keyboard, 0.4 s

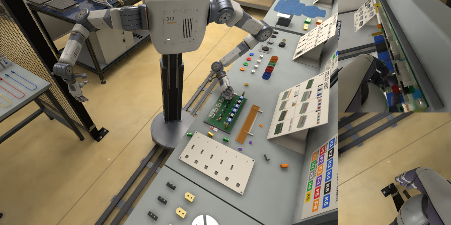R -541 809 843, 13 71 69, -12 71 -70, 96, tips 15 -12 123, 21 106 124, 4 106 125, -13 107 122, -28 104 102. L 404 874 837, 76 49 -42, 46 4 89, 6, tips 17 -32 107, 18 -61 108, 6 -45 64, -10 -43 57, -21 -41 52. Base. Camera 910, -1 78 63, 100 2 0

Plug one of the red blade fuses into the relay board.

L> f1 x6 thumb 1 -9 -4 index 1 8 -5 ring 0 0 1 little 0 0 1
